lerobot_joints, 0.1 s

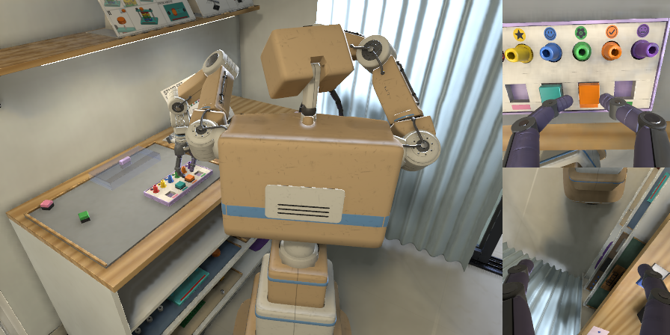R joints 139 -15 -121 57 -85 60 61, 407 -51 1081, 0 0 -100, 0 100 0, 126, tips 0 -74 146, 0 74 147. L joints 120 -4 123 117 51 11 -43, 315 454 844, 0 0 -100, 91 -41 0, 32, tips 0 24 145, 0 -24 146. Torso joints 433. Base. Camera -800 24 1600, 83 13 -54, 14 -99 -2
{"right_j1.pos": 139.0, "right_j2.pos": -14.9, "right_j3.pos": -120.5, "right_j4.pos": 56.8, "right_j5.pos": -85.2, "right_j6.pos": 60.0, "right_j7.pos": 61.1, "right_grip.pos": 100, "right_thumb_x.pos": 0.0, "right_thumb_y.pos": -74.4, "right_thumb_z.pos": 146.1, "right_index_x.pos": 0.0, "right_index_y.pos": 73.6, "right_index_z.pos": 146.7, "left_j1.pos": 119.9, "left_j2.pos": -3.7, "left_j3.pos": 123.3, "left_j4.pos": 116.5, "left_j5.pos": 50.6, "left_j6.pos": 11.4, "left_j7.pos": -42.8, "left_grip.pos": 25, "left_thumb_x.pos": 0.0, "left_thumb_y.pos": 24.3, "left_thumb_z.pos": 145.4, "left_index_x.pos": 0.0, "left_index_y.pos": -24.3, "left_index_z.pos": 146.2, "t1.pos": 433.5, "forward.pos": 0.0, "left.pos": 0.0, "turn_left.pos": 0.0}

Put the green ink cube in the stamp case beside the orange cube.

{"right_j1.pos": 139.0, "right_j2.pos": -15.1, "right_j3.pos": -120.6, "right_j4.pos": 56.6, "right_j5.pos": -85.2, "right_j6.pos": 60.1, "right_j7.pos": 61.1, "right_grip.pos": 100, "right_thumb_x.pos": 0.0, "right_thumb_y.pos": -74.4, "right_thumb_z.pos": 146.1, "right_index_x.pos": 0.0, "right_index_y.pos": 73.6, "right_index_z.pos": 146.8, "left_j1.pos": 120.6, "left_j2.pos": 0.8, "left_j3.pos": 118.2, "left_j4.pos": 117.4, "left_j5.pos": 51.9, "left_j6.pos": 11.8, "left_j7.pos": -52.1, "left_grip.pos": 28, "left_thumb_x.pos": 0.0, "left_thumb_y.pos": 26.6, "left_thumb_z.pos": 145.4, "left_index_x.pos": 0.0, "left_index_y.pos": -26.3, "left_index_z.pos": 146.2, "t1.pos": 433.4, "forward.pos": -0.2, "left.pos": 0.1, "turn_left.pos": 0.0}
